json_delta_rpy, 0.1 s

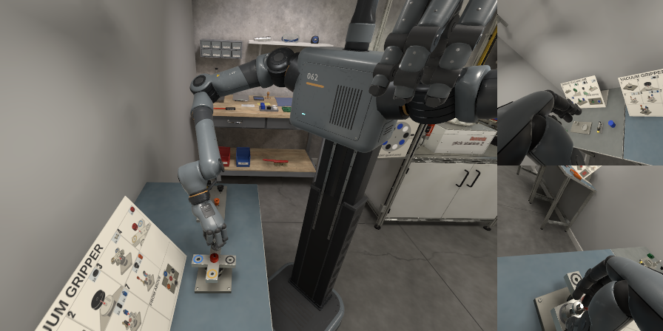R 450 -113 107, 1 -1 -100, 9 100 -1, 24, tips 17 27 123, 25 67 124, 6 67 124, -13 40 67. L 435 257 659, 0 0 -100, -100 0 0, 96, tips 17 13 122, 29 -106 123, 6 -107 125, -18 -107 121. Base. Camera 743 333 700, -59 -62 -51, -74 67 4

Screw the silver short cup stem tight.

{"right": {"position": {"x": 0.1, "y": 0.1, "z": 0.6}, "rotation": {"roll": 0.3, "pitch": 0.0, "yaw": 11.5}}}
